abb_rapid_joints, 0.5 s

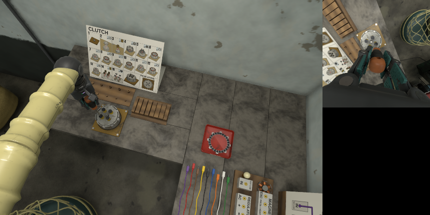R joints 151 11 21 90 -20 -67 -33, 767 -141 271, -2 1 -100, -82 57 2, 31. Torso joints 480. Base. Camera 543 -580 1071, 37 17 -91, 41 -91 0
MoveAbsJ [151.2,11.0,21.2,90.5,-20.0,-67.3,-32.8], vmax, fine, tool0;
g_MoveTo 30.9;
Set_torso [480.0];
Set_base [0.0,0.0,0.0];

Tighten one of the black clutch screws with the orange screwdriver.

MoveAbsJ [154.7,-1.8,6.1,91.3,0.3,-63.6,17.8], vmax, fine, tool0;
g_MoveTo 0.0;
